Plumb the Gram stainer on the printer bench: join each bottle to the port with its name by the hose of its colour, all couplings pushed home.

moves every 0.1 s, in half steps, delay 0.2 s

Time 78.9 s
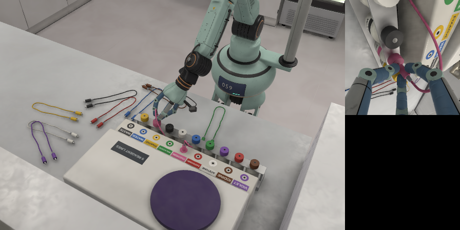C545 R487725475443579477426439471012t500485647i512506647m488505647e559620546

R497496500
R496498501
R496498501
hold
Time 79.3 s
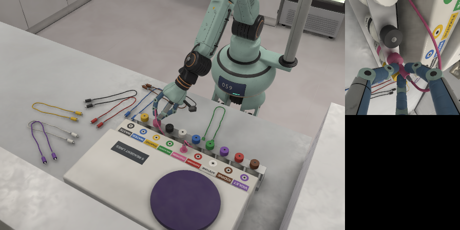C545 R487724475443579477426439471012t500484647i513505647m488505647e559620546

hold
R500500500
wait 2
R500502500
R499504499
R499506499
R500506500
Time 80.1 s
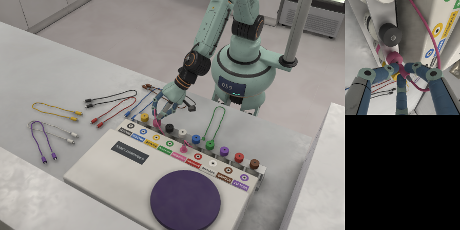C545 R486724475443579477426439471012t500484647i513505647m488505647e558620546

R500506500
R500506500
R499506501
R500508500
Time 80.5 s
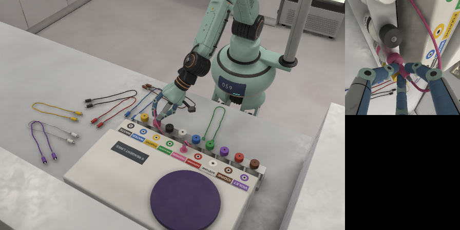C545 R486725475443579477426439471012t500484647i512506647m488505647e558621545

R500500500
hold
hold
hold
